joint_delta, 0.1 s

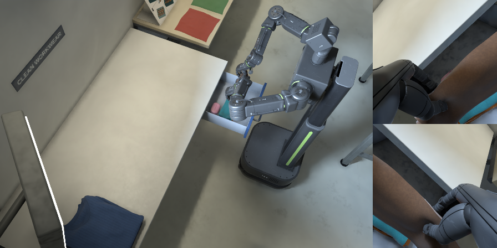R joints 84 33 -117 118 46 -69 100, 416 -79 859, -25 0 -97, 97 0 -25, 6, tips 13 28 104, 17 47 105, 4 47 105, -11 42 103, -23 42 92. L joints 83 37 -115 120 45 -69 97, 417 98 860, -25 0 -97, -97 -1 25, 7, tips 13 -27 105, 17 -47 106, 3 -46 105, -10 -41 103, -23 -41 91. Torso joints 759. Base. Camera 243 1331 2641, 17 -46 -87, -91 -41 3

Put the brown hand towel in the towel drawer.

R465481479466472525511494t502520492i500488495m500494497r500499499l500500500 L464492475473463525518493t502477491i499513495m501506497r500501499l500500500 B500500500
